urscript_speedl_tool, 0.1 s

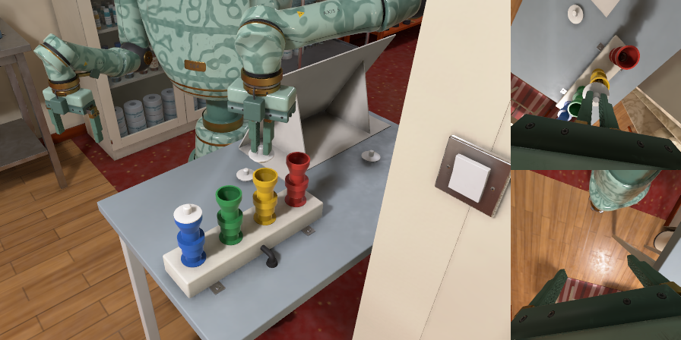R -453 591 960, 0 100 0, 94 0 -35, 110. L 9 454 686, 0 100 0, 93 0 -38, 13. Base. Camera 675, 0 60 80, 100 1 0

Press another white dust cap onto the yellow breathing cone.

speedl(in_tool([0.000, 0.000, 0.000, 0.00, 0.00, 0.00]), a=5) # right
rq_move(0) # right
speedl(in_tool([-0.003, 0.012, 0.043, 0.00, 0.00, 0.00]), a=5) # left
rq_move(239) # left
set_base([0.000, 0.000, 0.00])
